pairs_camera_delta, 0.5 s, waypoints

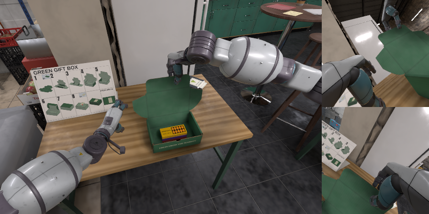R 63 -138 777, -4 61 79, -33 -75 57, 30, tips 21 33 153, 29 83 155, 6 83 154. L -189 52 831, 11 4 99, -10 99 -3, 93, tips 21 -1 153, 30 -115 155, 6 -115 155. Base. Camera 1505, -1 -73 -68

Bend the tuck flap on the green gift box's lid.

R: position x=-1 y=+3 z=+0 rotation rx=+0.0 ry=-0.1 rz=+0.0 grip=+1 thumb thumb_x=+0 thumb_y=+0 thumb_z=+0 index index_x=+0 index_y=+0 index_z=+0 middle middle_x=+0 middle_y=+0 middle_z=+0 | L: position x=+0 y=+0 z=+0 grip=+26 thumb thumb_x=+0 thumb_y=+15 thumb_z=-1 index index_x=+0 index_y=-15 index_z=-1 middle middle_x=+0 middle_y=-16 middle_z=+0 | base forward=+0 left=+0 turn_left=+0.0
